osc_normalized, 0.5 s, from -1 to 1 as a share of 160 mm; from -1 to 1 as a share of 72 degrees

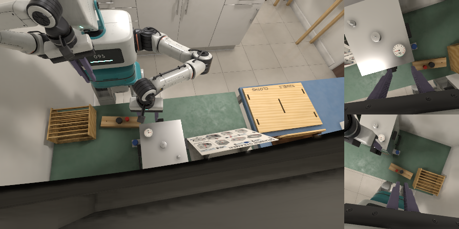R 302 -19 501, 8 4 -100, 15 -99 -3, 12. L 428 183 318, 0 0 -100, -16 -99 0, 60. Base. Camera 723 187 1056, -37 14 -92, 18 98 8

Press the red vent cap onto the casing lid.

[0.000, 0.000, 0.000, 0.000, 0.000, 0.000, 0.81, -0.450, -0.013, -0.256, -0.002, -0.004, -0.210, 0.27, 0.000, 0.000, 0.000]
